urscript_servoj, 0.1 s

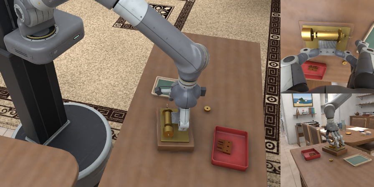R joints 13 50 21 77 -35 67 -128, 720 12 84, -4 4 -100, -50 86 6, 46, tips 0 -36 159, 30 95 176, 0 33 162, -30 95 176. Torso joints 730. Camera 977 -684 898, -38 61 -69, 85 53 0
servoj([0.2298, 0.8783, 0.3718, 1.3457, -0.6097, 1.1777, -2.2420])
rq_move(178)
set_thumb([0.000, -0.036, 0.159])
set_index([0.030, 0.095, 0.176])
set_middle([0.000, 0.033, 0.162])
set_ring([-0.030, 0.095, 0.176])
set_torso([0.730])

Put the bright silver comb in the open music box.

servoj([0.2276, 0.8835, 0.3709, 1.3409, -0.6106, 1.1769, -2.2410])
rq_move(203)
set_thumb([0.000, -0.032, 0.156])
set_middle([0.000, 0.024, 0.159])
